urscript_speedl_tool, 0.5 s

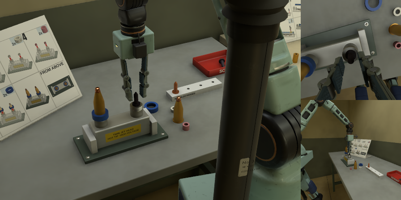R -54 619 975, 0 100 -1, 91 0 42, 30. Base. Camera 775, -1 55 83, 100 2 0

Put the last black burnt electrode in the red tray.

speedl(in_tool([0.001, 0.001, 0.026, 0.00, 0.00, 0.00]), a=5)
rq_move(200)
set_base([0.000, 0.000, 0.000])
